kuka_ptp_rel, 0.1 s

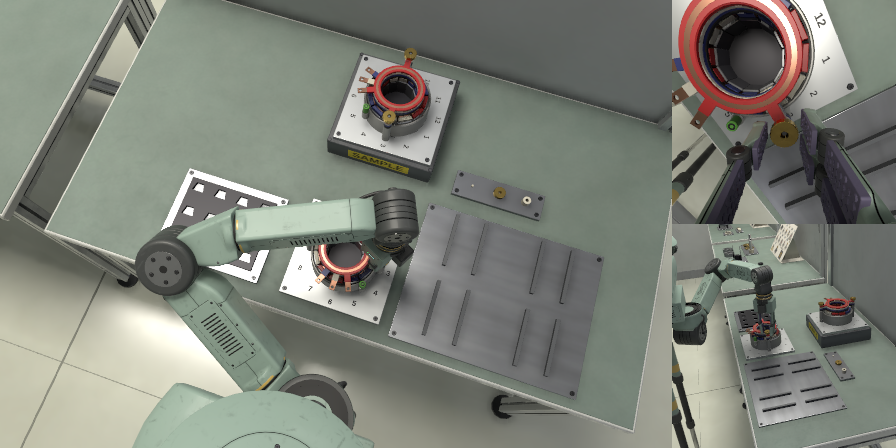R joints -67 112 63 127 56 96 -128, 546 -27 118, 0 0 -100, 88 -48 0, 32. Torso joints 585. Base. Camera 246 -37 1193, 30 11 -95, 33 -94 0

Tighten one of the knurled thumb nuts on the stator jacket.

PTP_REL {A1 -0.79, A2 1.48, A3 0.59, A4 -0.10, A5 -0.72, A6 -1.37, A7 -6.35}
